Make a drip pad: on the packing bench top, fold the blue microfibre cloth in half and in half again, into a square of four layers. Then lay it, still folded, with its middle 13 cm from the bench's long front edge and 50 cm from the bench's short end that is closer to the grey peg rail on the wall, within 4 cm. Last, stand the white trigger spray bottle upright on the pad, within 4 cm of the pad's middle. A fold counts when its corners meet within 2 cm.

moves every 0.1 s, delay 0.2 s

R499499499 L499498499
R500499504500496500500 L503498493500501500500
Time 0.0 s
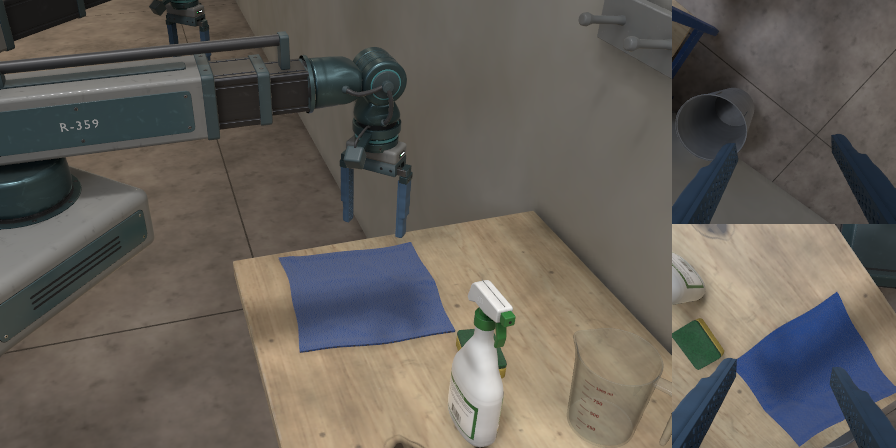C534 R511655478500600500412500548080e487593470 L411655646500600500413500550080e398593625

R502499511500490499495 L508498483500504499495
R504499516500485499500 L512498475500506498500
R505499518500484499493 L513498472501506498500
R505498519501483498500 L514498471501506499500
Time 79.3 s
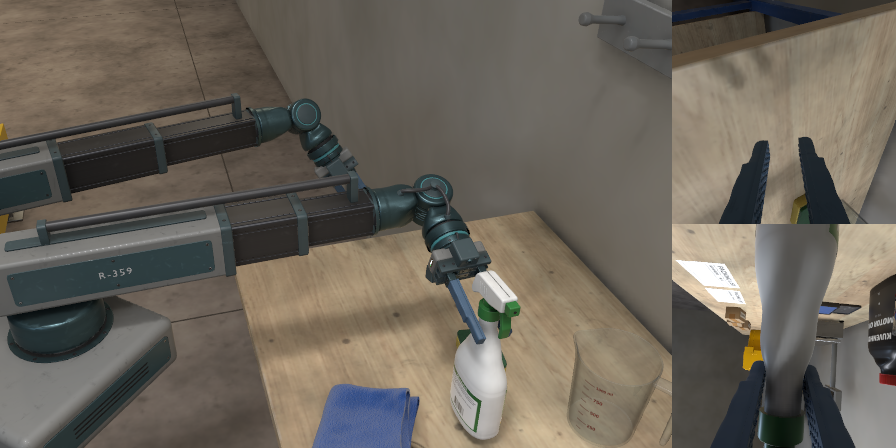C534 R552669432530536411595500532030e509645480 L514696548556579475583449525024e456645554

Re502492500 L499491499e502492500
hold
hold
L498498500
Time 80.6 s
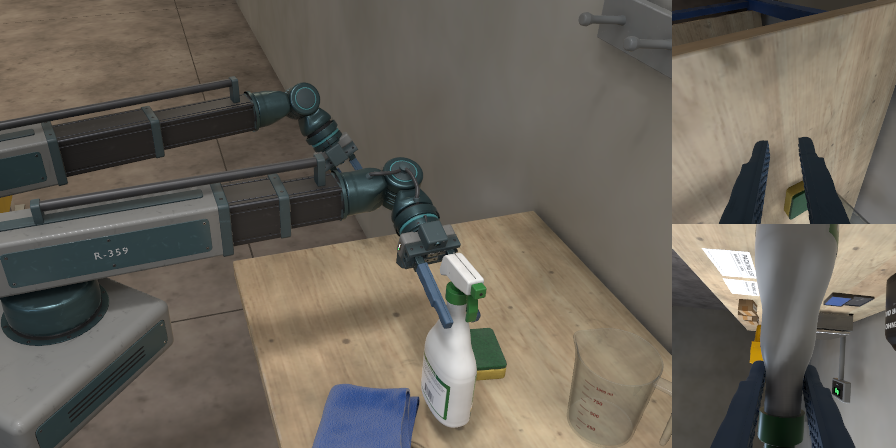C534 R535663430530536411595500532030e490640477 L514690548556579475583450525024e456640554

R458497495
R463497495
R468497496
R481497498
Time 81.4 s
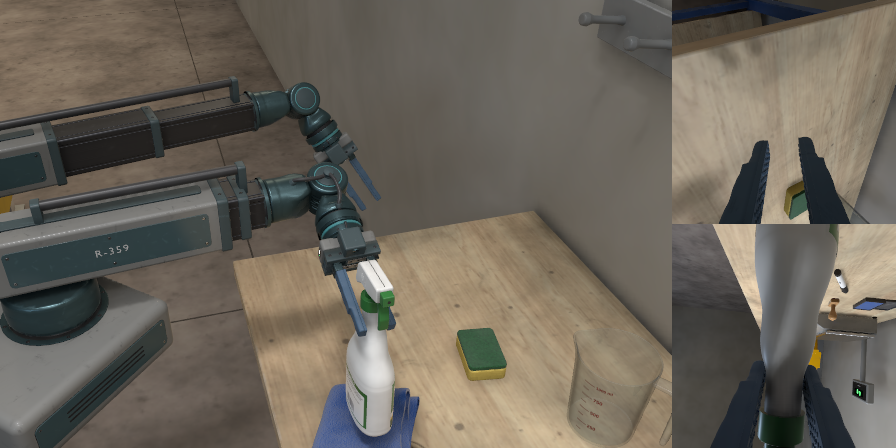C534 R511663427529536411595500531030e469640473 L514690548556579475583450525024e456640554

hold
R498500500 L499500500
R498506500e500509500 L499507500e501509500
R498514500e500516500 L498515500e501516500
R499519500e500521500 L498520499e501521499
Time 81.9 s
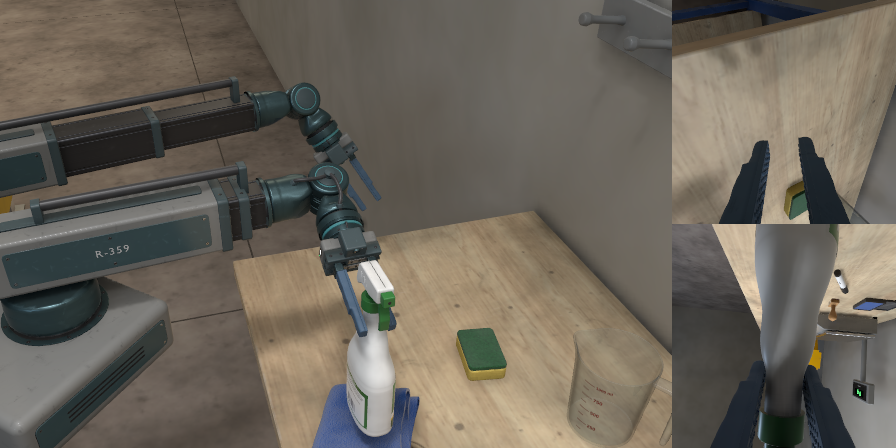C534 R511664427529536411595500531030e469642473 L514691548556579475583449525024e456642554

R499518500e500520500 L498518499e500520500
R498511500e500514500 L499512500e501514500
hold
R498499500
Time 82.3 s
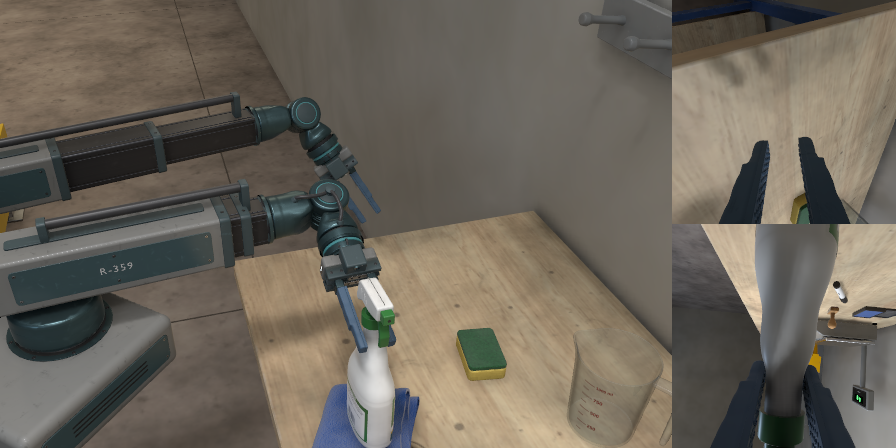C534 R511672427529535411595500531030e469650473 L514699548556579475583449525024e456650554

hold
hold
R499501499501500501540
R499501499501500501540
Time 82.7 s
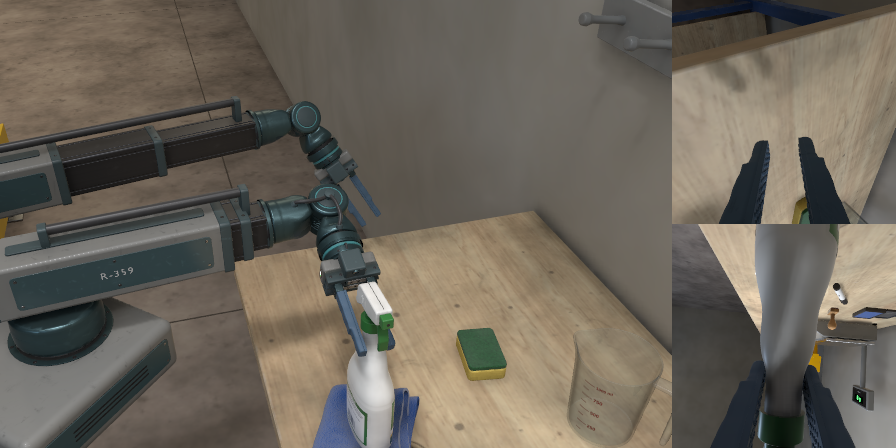C534 R511672427529535411595500531030e469650473 L514700548556579475583450525024e456650554

R498500500501500500540
R498499500500500500540
R498499500500500500533
hold
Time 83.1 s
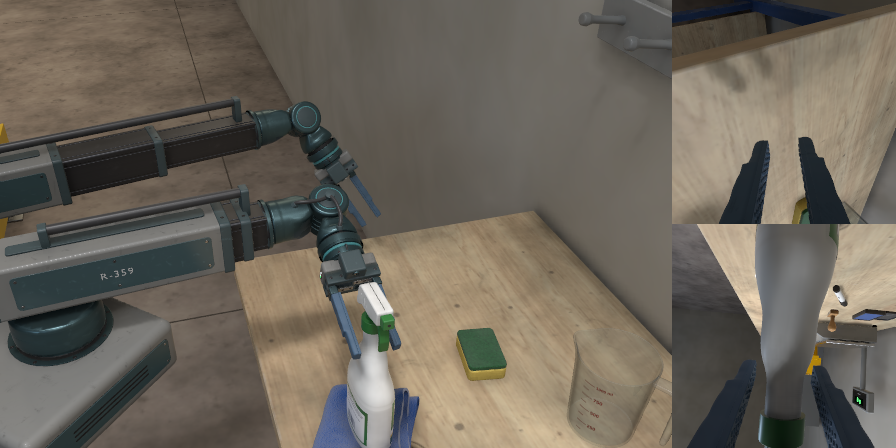C534 R511673427529536411595500531061e469650473 L514700548556579475583450525024e456650554

hold
hold
hold
hold
hold
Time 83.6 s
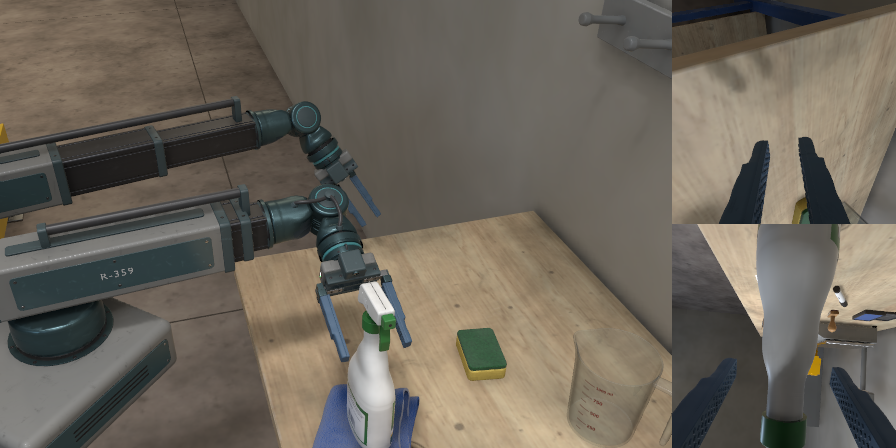C534 R510673427529536411595500531080e469650473 L514700548556579475583450525024e456650554

R494498513
R490498527
R488498535
R487499537
R487499537
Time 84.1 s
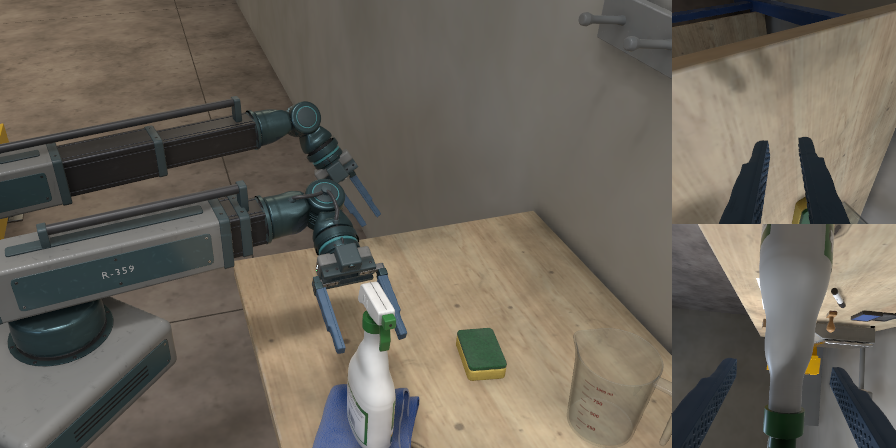C534 R508673435529536411595500531080e467650481 L514700548556579475583450525024e456650554

R487499537
R487499535
R489499530
R493499517
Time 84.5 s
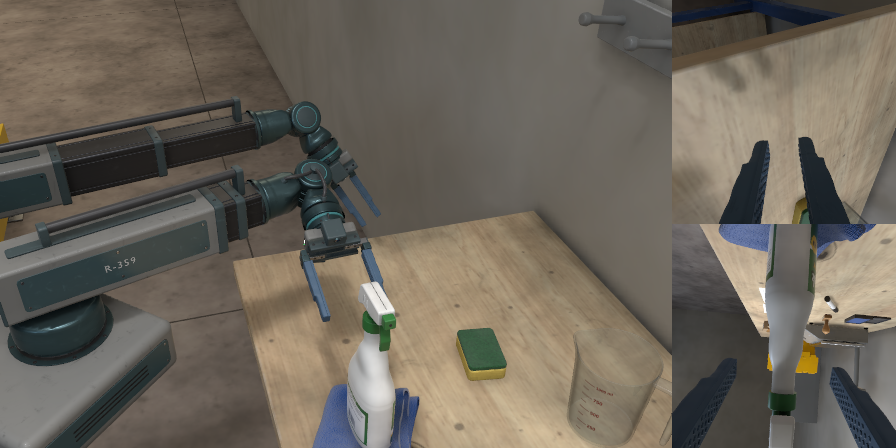C534 R502673451529536411595500531080e463650494 L514700548556579475583450525024e456650554

R497499505
hold
hold
hold
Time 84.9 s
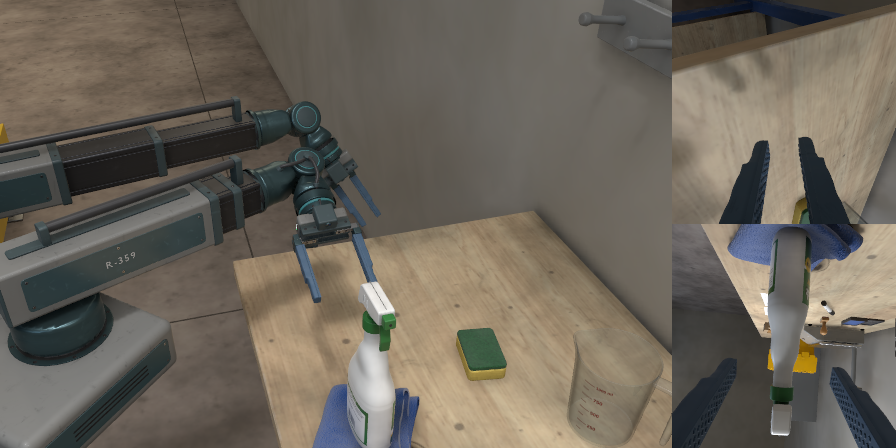C534 R500673458529536411595500531080e463650497 L514700548556579475583450525024e456650554

hold
hold
hold
hold
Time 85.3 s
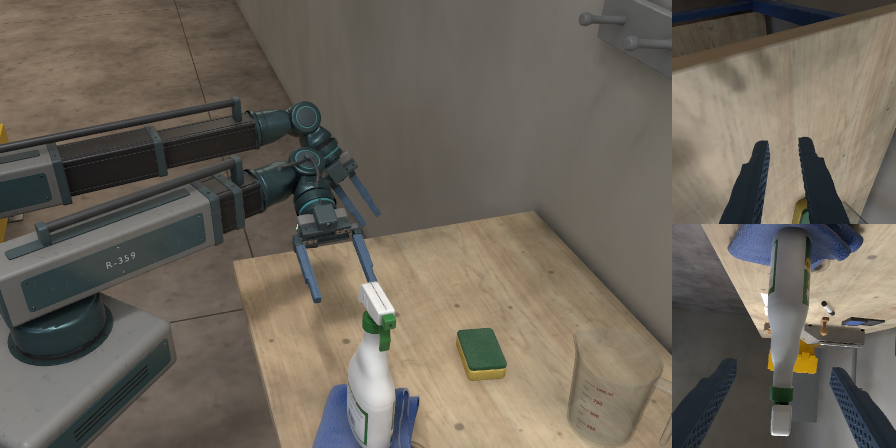C534 R500673458529536411595500531080e463650497 L514700549556579475583450525024e456650554

hold
hold
hold
hold
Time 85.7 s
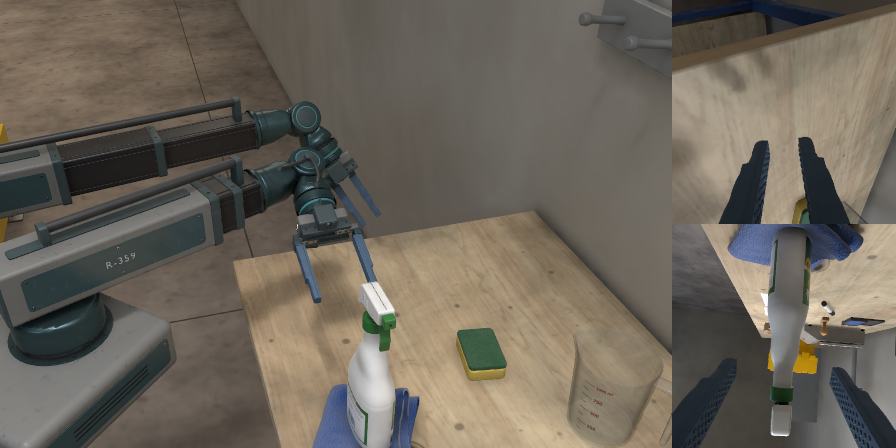C534 R500673458529536411595500531080e463650497 L514700549556579475583450525024e456650554

done
